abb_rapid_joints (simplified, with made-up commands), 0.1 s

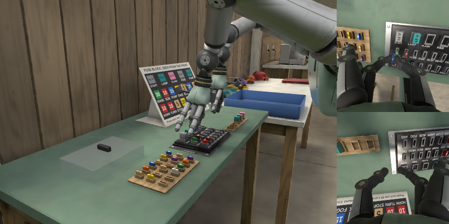R joints 120 34 -117 119 -62 17 95, 466 -115 99, 2 12 -99, 17 98 13, 20, tips 0 -19 145, 23 100 132, 0 18 146, -23 100 132. L joints 120 20 -118 113 -69 10 -100, 498 107 86, 14 10 -98, -15 -98 -12, 0, tips 0 9 144, 23 -88 141, 0 -7 146, -23 -84 143. Torso joints 680. Base. Camera 262 951 373, 36 -90 -26, -93 -37 -1
T_ROB_R: MoveAbsJ [120.5,33.6,-117.0,119.1,-62.3,16.7,94.8], v10, fine, tool0;
T_ROB_R: g_MoveTo 19.9;
T_ROB_R: Set_thumb [0.0,-19.4,144.8];
T_ROB_R: Set_index [23.0,99.7,131.8];
T_ROB_R: Set_middle [0.0,18.2,146.5];
T_ROB_R: Set_ring [-23.0,99.7,131.8];
T_ROB_L: MoveAbsJ [119.8,19.8,-118.3,113.4,-69.3,10.5,-99.8], v10, fine, tool0;
T_ROB_L: g_MoveTo 0.0;
T_ROB_L: Set_thumb [0.0,9.2,144.0];
T_ROB_L: Set_index [23.0,-87.7,140.8];
T_ROB_L: Set_middle [0.0,-6.7,146.1];
T_ROB_L: Set_ring [-23.0,-83.9,143.1];
Set_torso [680.4];
Set_base [0.0,0.0,0.0];

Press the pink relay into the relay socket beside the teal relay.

T_ROB_R: MoveAbsJ [122.6,41.5,-119.1,124.3,-64.0,16.0,91.2], v400, fine, tool0;
T_ROB_R: g_MoveTo 20.2;
T_ROB_R: Set_thumb [0.0,-19.1,145.0];
T_ROB_R: Set_index [23.0,103.7,127.8];
T_ROB_R: Set_middle [0.0,17.6,146.7];
T_ROB_R: Set_ring [-23.0,103.7,127.8];
T_ROB_L: MoveAbsJ [118.2,13.9,-116.6,111.9,-68.5,9.2,-94.7], v300, fine, tool0;
T_ROB_L: Set_thumb [0.0,-12.2,131.8];
T_ROB_L: Set_index [23.0,-87.5,140.9];
T_ROB_L: Set_middle [0.0,26.0,124.5];
T_ROB_L: Set_ring [-23.0,-89.7,139.2];
Set_base [0.0,-0.1,0.0];
